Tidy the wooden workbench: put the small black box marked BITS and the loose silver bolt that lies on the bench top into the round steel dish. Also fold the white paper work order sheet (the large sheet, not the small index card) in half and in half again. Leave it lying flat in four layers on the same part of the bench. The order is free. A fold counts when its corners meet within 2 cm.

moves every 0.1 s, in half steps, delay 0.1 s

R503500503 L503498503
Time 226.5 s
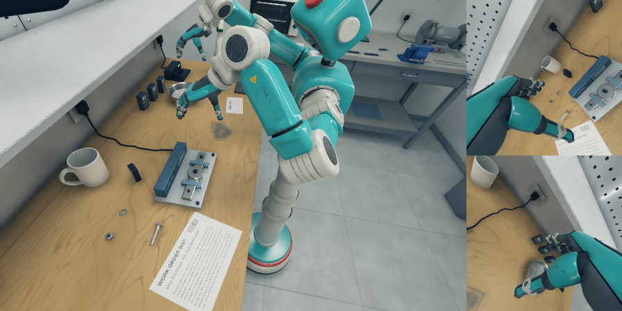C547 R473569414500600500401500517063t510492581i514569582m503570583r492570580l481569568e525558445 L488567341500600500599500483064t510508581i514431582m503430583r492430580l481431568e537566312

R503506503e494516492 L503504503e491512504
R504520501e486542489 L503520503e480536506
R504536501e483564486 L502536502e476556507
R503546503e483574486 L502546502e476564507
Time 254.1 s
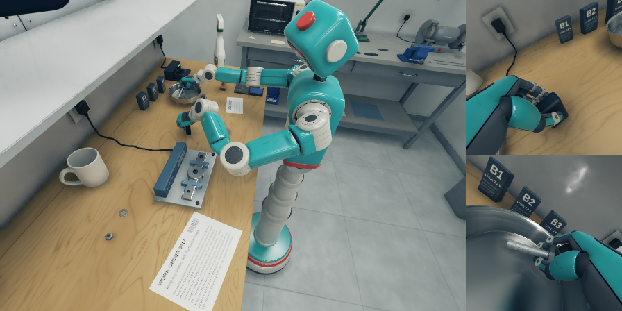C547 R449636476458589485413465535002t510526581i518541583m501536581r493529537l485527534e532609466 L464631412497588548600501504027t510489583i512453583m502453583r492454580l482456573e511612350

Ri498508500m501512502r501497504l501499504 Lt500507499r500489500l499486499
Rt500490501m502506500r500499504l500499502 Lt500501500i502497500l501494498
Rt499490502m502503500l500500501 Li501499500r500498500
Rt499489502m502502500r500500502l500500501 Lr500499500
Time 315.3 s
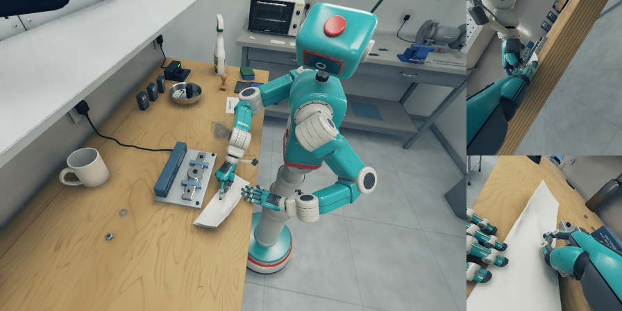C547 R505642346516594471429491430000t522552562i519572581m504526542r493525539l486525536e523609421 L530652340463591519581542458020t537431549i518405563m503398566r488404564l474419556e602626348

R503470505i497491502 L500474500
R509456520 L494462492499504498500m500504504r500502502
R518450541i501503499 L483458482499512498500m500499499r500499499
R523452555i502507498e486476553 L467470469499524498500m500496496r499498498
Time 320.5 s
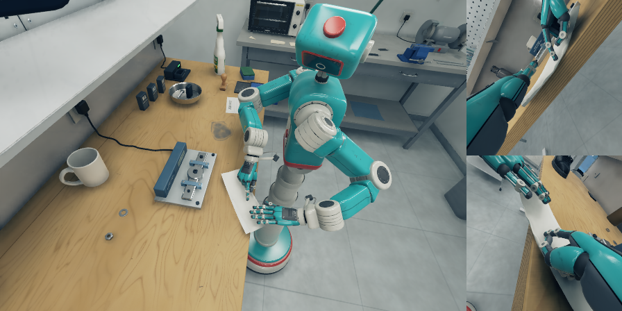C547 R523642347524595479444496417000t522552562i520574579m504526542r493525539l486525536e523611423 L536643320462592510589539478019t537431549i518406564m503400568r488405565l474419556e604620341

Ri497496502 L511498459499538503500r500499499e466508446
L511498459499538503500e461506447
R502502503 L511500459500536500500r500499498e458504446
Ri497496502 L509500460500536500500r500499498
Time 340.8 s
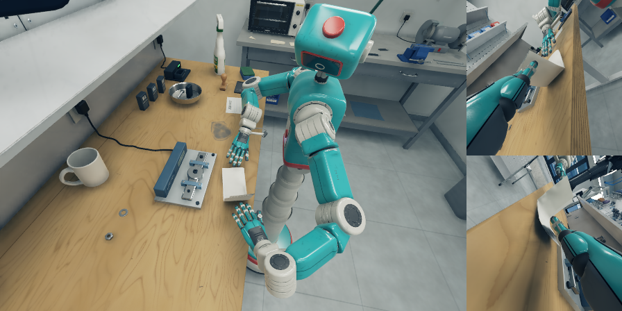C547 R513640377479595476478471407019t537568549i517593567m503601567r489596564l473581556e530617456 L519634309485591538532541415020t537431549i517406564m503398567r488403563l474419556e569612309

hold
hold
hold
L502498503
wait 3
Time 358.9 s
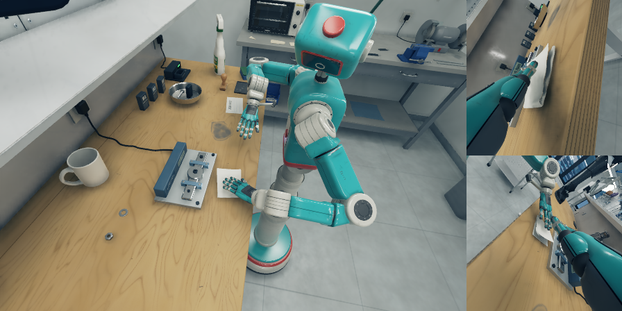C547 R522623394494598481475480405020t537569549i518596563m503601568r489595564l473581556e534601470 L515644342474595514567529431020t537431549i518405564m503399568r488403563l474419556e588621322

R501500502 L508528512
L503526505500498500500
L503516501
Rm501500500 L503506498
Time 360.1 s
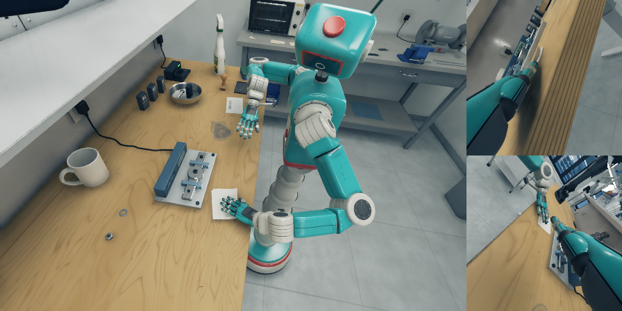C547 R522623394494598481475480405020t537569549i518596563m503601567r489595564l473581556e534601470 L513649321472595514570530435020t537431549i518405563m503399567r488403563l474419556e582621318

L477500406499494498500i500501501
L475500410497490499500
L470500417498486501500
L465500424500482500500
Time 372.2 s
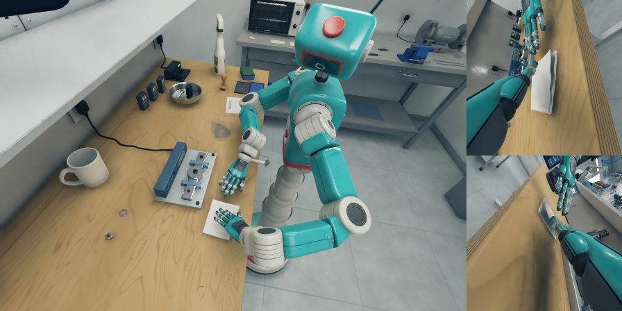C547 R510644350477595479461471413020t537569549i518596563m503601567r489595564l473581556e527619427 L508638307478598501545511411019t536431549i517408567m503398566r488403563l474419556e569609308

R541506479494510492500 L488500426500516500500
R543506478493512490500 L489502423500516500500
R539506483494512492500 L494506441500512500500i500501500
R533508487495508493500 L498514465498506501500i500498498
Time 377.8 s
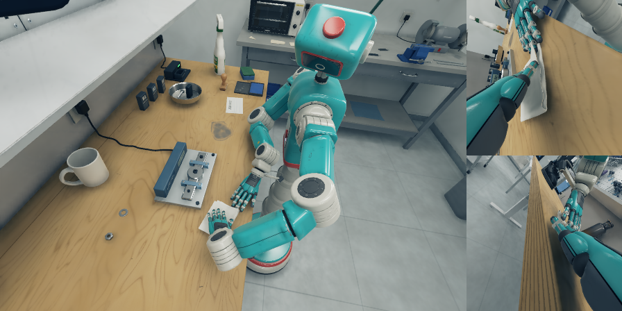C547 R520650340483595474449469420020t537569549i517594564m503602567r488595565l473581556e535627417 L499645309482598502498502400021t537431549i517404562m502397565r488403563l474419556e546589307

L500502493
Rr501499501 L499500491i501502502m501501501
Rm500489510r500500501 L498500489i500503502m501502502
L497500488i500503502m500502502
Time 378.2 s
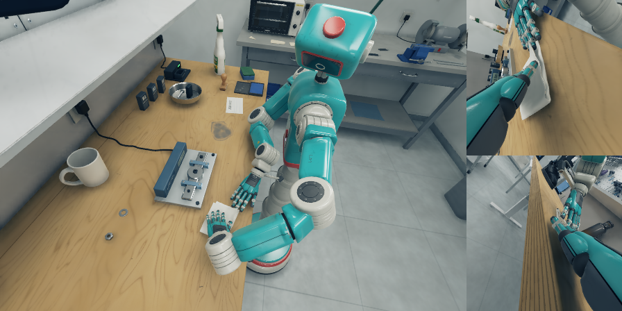C547 R520650340483595474448469420020t537569549i517594564m503602566r489595565l473581556e535627417 L498645307481598502497502400022t537431549i519404562m504397565r488403563l474419556e546594307

L497500488i500503502m500502502
Rm500488510 L498502487i499503502m499502501
Rm500487511 L498502487i499503501m499502501
Ri500500501 L499502491m498502501
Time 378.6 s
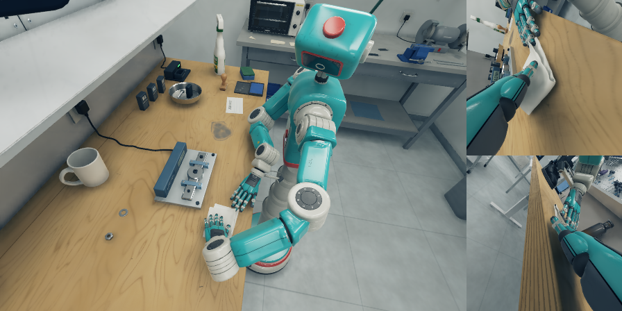C547 R520650340483595474448469420020t537569549i518594564m502602566r489596564l473581556e535627417 L497645304481598502497502400022t537431549i518404562m504397565r488403563l474419556e545599308

Rm501487511r500500501 Li499502501m498502500
L504500499i499502502m498503502
Ri500498502 Li499502503
Ri500498503r500499501 Li499503504m499505505
Rm501487511r499500500 Lm500505506
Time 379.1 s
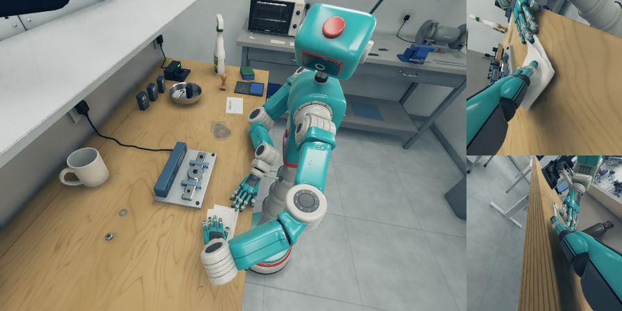C547 R520650340483595474448469420019t537569549i518594564m502602566r489595565l473581556e535627417 L496646303481598502497502400021t537431549i518404561m502397564r488403563l474419556e544600308

Ri500499501 L500500500498502501500m500505506
Ri501500500 L496500498498506501500m500505506
Ri500499501m502487512r500500499 L491502497498508501500i500503504m500506507
Ri500499500m502486513 L489502498499508498500i499504505m500505507
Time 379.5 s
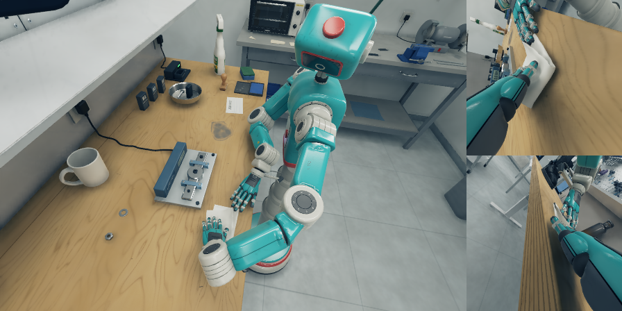C547 R520650340483595474448469420020t537569549i518595564m502602566r488596565l473581556e535627417 L495645302481598503494502400021t537431549i518404561m502398564r488403563l474419556e541603310

Ri500499501m502487512 L493500500499506498500i499505506m500506507
Ri500500499m502487512r500500499 Li499505507m500506508
Ri501500500r500500499 L507502503497498499500i499505506m499506507
Ri501500500r500500498 L513504505497494499500m499506507
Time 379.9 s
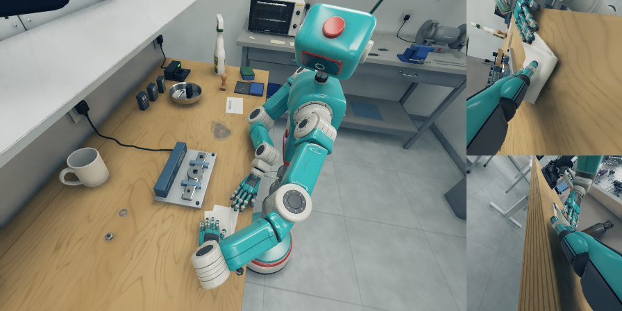C547 R520650340483595474448469420020t537569549i518594564m502602567r489595565l473581556e535627417 L494645302481598504491502400020t537431549i517405564m503398566r488403563l474419556e538604311

Ri500500501r500500498 L518504505496490501500
Ri499500500m502486512r500500498 L520504508496488501500m501506507
Rr499501497 L520502508498490501500i504504504
Ri500501499r499502496 L521504510497490499500m504506506
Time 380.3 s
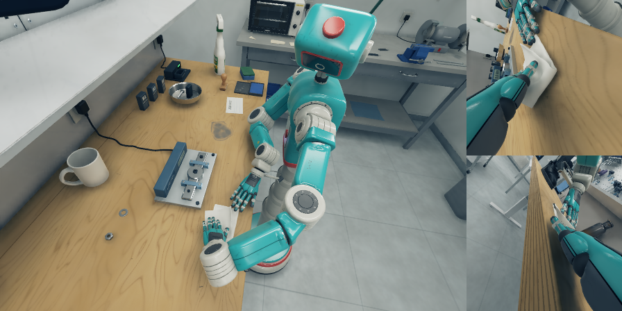C547 R520650340483595474448469420019t537569549i518594565m503601567r489595565l473581556e535627417 L497645303481598503499503400019t537431549i513407565m500399568r488403563l474419556e545599308

Ri500501499r499502495 L519504514497492499500i506503503m504504504
Rr500502496 L522504514497492499500i507502502m505504504
Ri500501498m502486512r500501498 L521504510496490501500i508502502m505505505
L522504507494488499500i508502502m504505504
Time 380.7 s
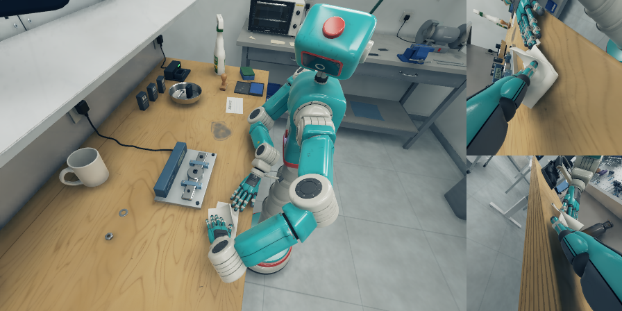C547 R520650340483595474448469420020t537569549i518595564m503602567r488596564l473581556e535627417 L500645305481598502506503400019t537431549i515407565m502399568r488403563l474419556e546587307

Rr500501499 L521506505i508502502
Rr500501499 L515506504497496499500
Ri500501499 Li507502502
Rm502486513r500501499 Lm502505506
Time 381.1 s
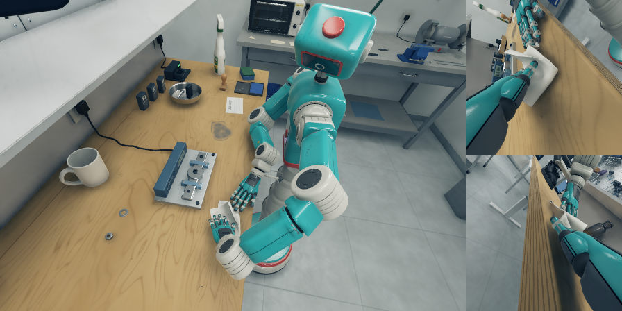C547 R520650340483595474448469420020t537569549i518595564m503602567r488596564l473581556e535627417 L501645305481598501511503401020t537431549i517406564m504399567r488403563l474419556e546584307

Ri500501498 Li507502502
L504504502496502501500
Rm502487512 L500504500496506501500m500506506e501518497
Rm502486512 L494504499496508501500
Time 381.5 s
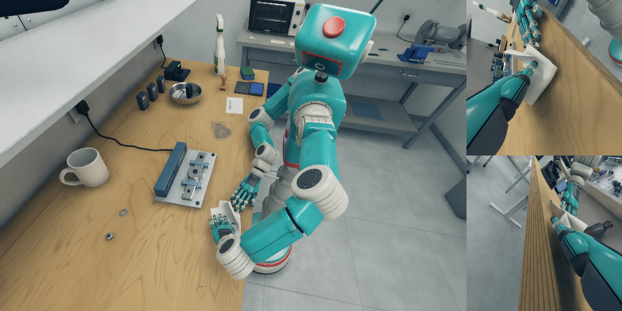C547 R520650340483595474448469420020t537569549i518595564m503602567r488597563l473581556e535628417 L501645305481598501509503400020t537431549i518405564m505398566r488403563l474419556e546585307

Ri500501499 L492504498496508501500m499507507
L493504497496508498500i504503503m497507507
Ri500501498 L492504496497506499500i502504503
L492504496496506501500m495507508
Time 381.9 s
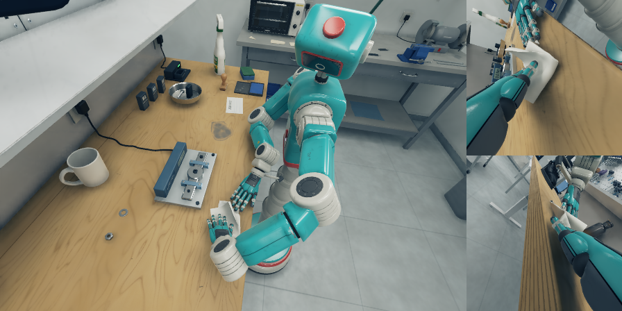C547 R520650340483595474448469420020t537569549i518595564m503602567r488597563l473581556e535628417 L499645305481598502503503400020t537431549i521405563m507398566r488403563l474419556e546591307

L492502496496506501500i501504504m494507508
L494502495496506501500i501504504m493508508
Ri500499500 L494504495i500504504
Rm503486512 L493504497497504499500m494508508
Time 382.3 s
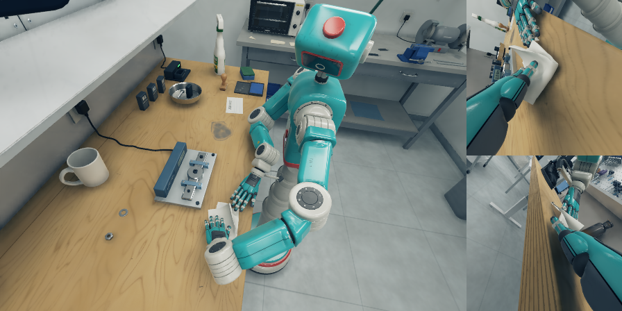C547 R520650340483595474448469420019t537569549i517594565m503602567r488597563l473581556e535627417 L497645303481598503499502400020t537431549i519405563m504398567r488403563l474419556e545599307

Ri500500499 L494504499
Li501503504m495508508
Ri500501498m503486511 Li501504504
Li501503504
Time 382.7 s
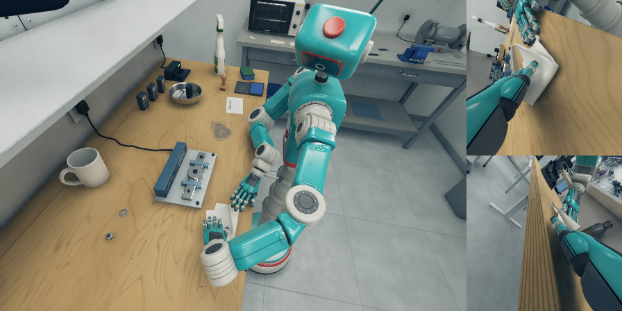C547 R520650340483595474448469420019t537569549i517594565m503601567r488597563l473581556e535627417 L496645303481598503497503400020t537431549i518406564m503399567r488403563l474419556e543602308

Rm502485511 Lm495508507
Ri501501498m502485512 L504500502
Ri501501497m502486512 L504490502
Ri501501497 L502476499
Ri500501497 L501464494i501501501m499504504
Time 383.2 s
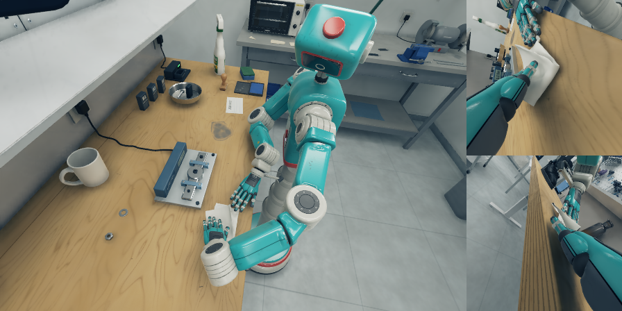C547 R520650340483595474448469420019t537569549i518594565m503601567r488597563l473581556e535627417 L496644303481598503497503400017t537431549i518407566m500402570r488403563l474419556e544601308

Ri500501497 L500460486497500499500i499498498m503496497
Ri500501496 L500464476i499497497m504494494
Ri500502496 L500470471m504494494
Ri500500498m502485513 L498474475
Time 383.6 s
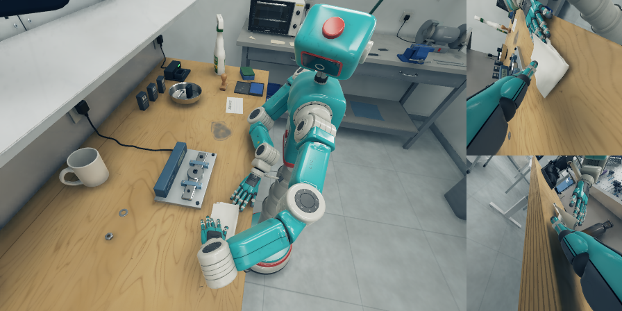C547 R520650340483595474448469420020t537569549i518595563m503601567r488597563l473581556e535628417 L495636298481598501498501400018t537431549i518406565m501402570r488403563l474419556e539600310

Ri500499501 L500484490
Ri500500501 L503492501
hold
Ri500500501
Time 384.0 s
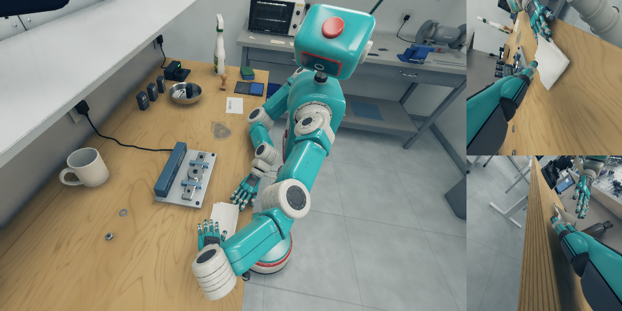C547 R520650340483595474448469420020t537569549i518595562m503601567r488597563l473581556e535628417 L494634296482598502497501400019t537431549i518405564m503399568r488403563l474419556e535599312

hold
hold
Ri500499501m502485513
L506498505
hold
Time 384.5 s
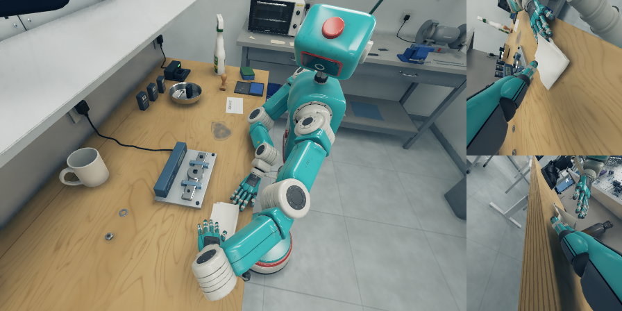C547 R520650340483595474448469420019t537569549i518595564m503601567r488597563l473581556e535628417 L494634296482598501497501400019t537431549i518405564m503399568r488403563l474419556e535599312

hold
L506500505501498502500
L518508509507494500500
L533514514513488498500
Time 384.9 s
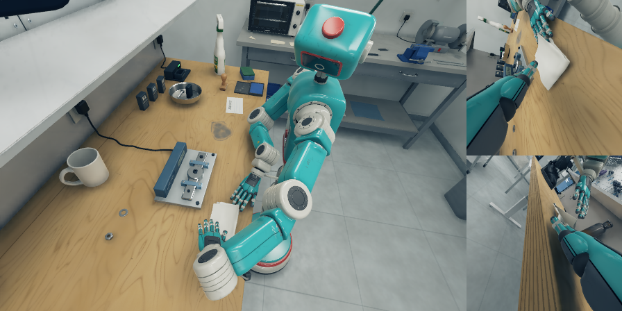C547 R520650340483595474448469420019t537569549i518594564m503601567r488597563l473581556e535628417 L495634296481598503499503400019t537431549i518405564m503399568r488403563l474419556e537600311

L538512517518488498500e555480477
L537510519519490499500
L530512519516488499500
Re499498496 L526510521515488497500e514460495
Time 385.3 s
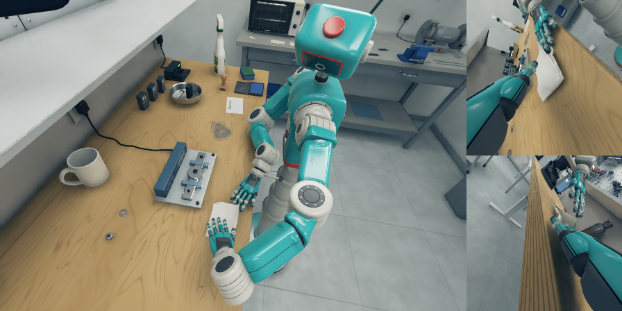C547 R520650340482595474448469420019t537569549i518594564m503601567r488597563l473581556e535627417 L502637299482597513508515401019t537431549i518405564m503399568r488403563l474419556e546593307

L528510517515488497500e517478496
L528510512513488498500e520494494
L527512511512490499500e521504495
L524510510511490498500e518510495
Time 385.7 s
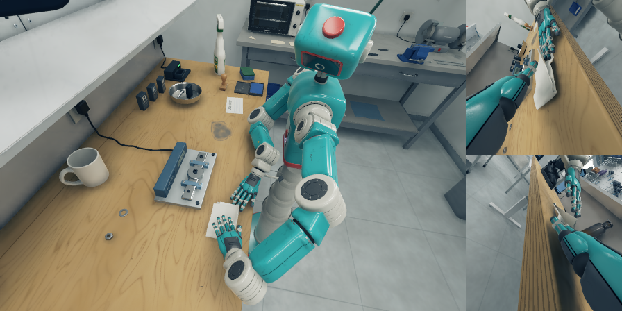C547 R520650340482595474448469420019t537569549i518594564m503601567r488597563l473581556e535627417 L506639302481596521516524404019t537431549i518405564m503399568r488403563l474419556e550589306

L522512511511492498500e519514496
L518518512509494499500e512518497
L512526511e504520499
L507530510e496520501
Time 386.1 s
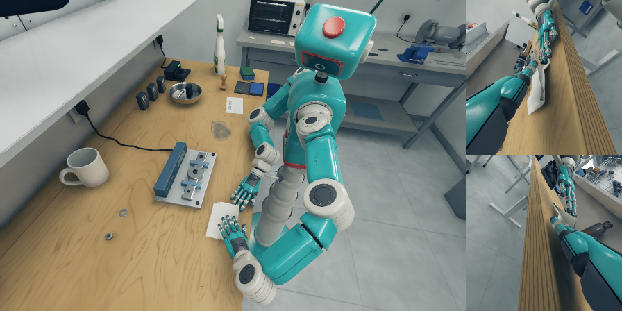C547 R520650340482595474448469420019t537569549i518594564m503601567r488597563l473581556e535628417 L509644304481595526521529407019t537431549i518405564m503399568r488403563l474419556e553592305

L505528507e491518501
Rm502485512 L504522502e488518503
L504520502e488516503
R503502505 L502514503i500500499e491512504
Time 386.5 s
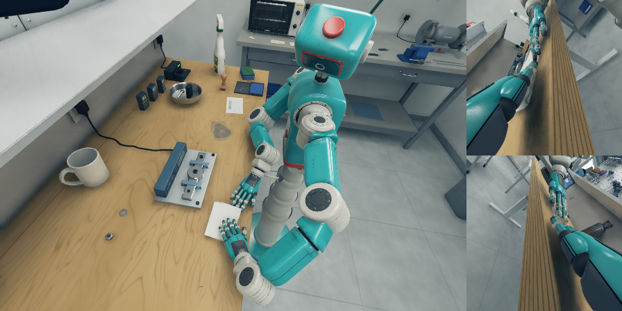C547 R520650340482595474448469420019t537569549i518594564m503601567r488597563l473581556e535627417 L510649304481595526521530407020t537431549i517405563m503399567r488403563l474419556e552596305

R506494508 Le494508502
R506488520m501485512
R509482535 Li500502502
R511474541m499489508 Li500503502m499502503
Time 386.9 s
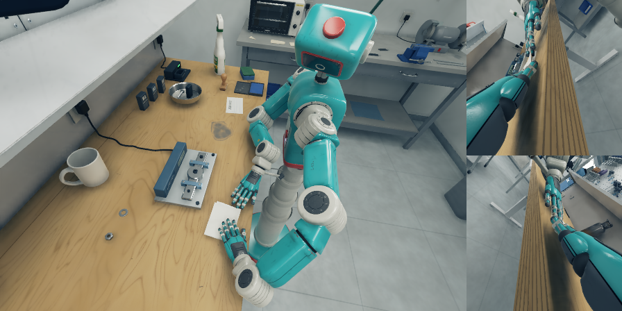C547 R521647343483595475448470420015t537569549i518594564m505593575r488597563l473581556e534627420 L509650304481595526521530407021t537431549i518403562m503397565r488403563l474419556e552597305

R509462535m499491506 Li500503502m500503503
R506466520m499505496 Li500503502m500503503
R504482509m499513490 Li500503501m500503503
R502496503m499514489
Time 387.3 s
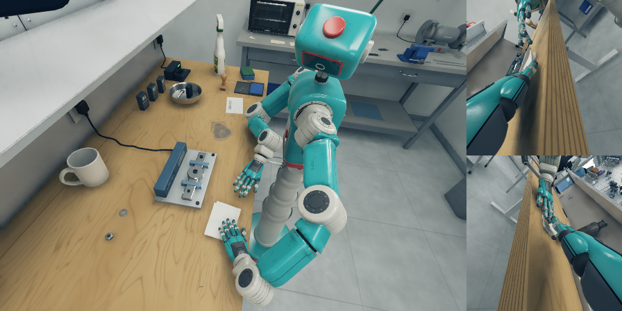C547 R522641348483595475448470420015t537569549i518594564m503592575r488597563l473581556e532626423 L509650304481595526521530407021t537431549i518404562m503398566r488403563l474419556e552597305

Li500502500m500503504
Rm500504496 Li501502501
Li501500499
Rm500501499 Lm499504505
R492500488502494503500 Li501502503
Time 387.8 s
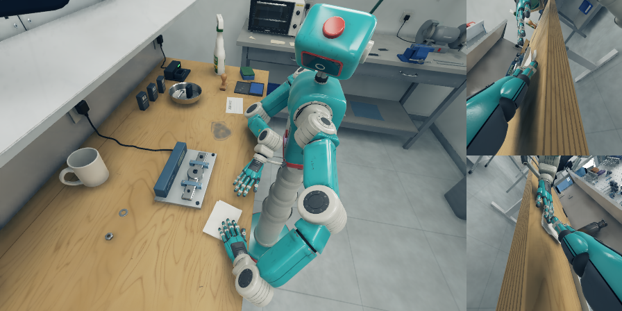C547 R522641348483596476448470420019t537569549i518594564m503601567r488597563l473581556e532626423 L509650304481595526521530407021t537431549i517404560m503397566r488403563l474419556e552597305

R477504463508484512500 Li501502505m499505506
R474512458507484514500 Li501503505
R483520471505488511500 Li501502503m500504505
R494524487 L505500504i500504505
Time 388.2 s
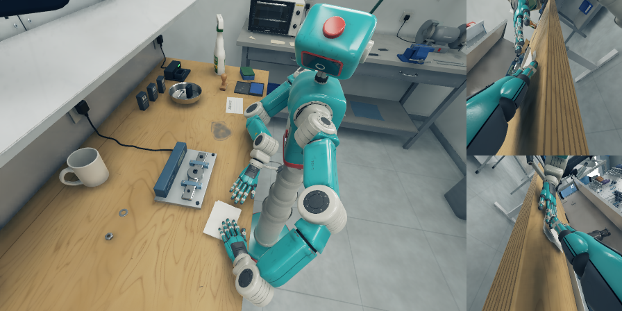C547 R518643342480595478456471415019t537569549i518594564m503601567r488597563l473581556e531623419 L509650304481595526521530407021t537431549i518404562m502397566r488403563l474419556e552597305

R499526496
R503524501
R502520503 Li500504505
R502514503 Li500505506m501504504
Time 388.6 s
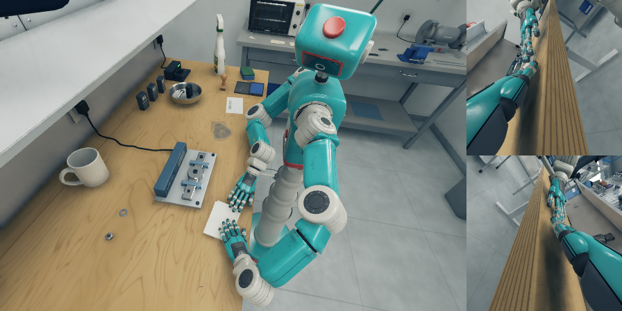C547 R516649340478595478459471413020t537569549i518595564m503601567r488597563l473581556e533625417 L510650304481595526521530407021t537431549i518404562m502398566r488403563l474419556e552597305

Lm501504504
L502494503m501504503
Ri500498503m500498503 L502482503i501505505m502504503
Rm500497503 L504470502m502503502
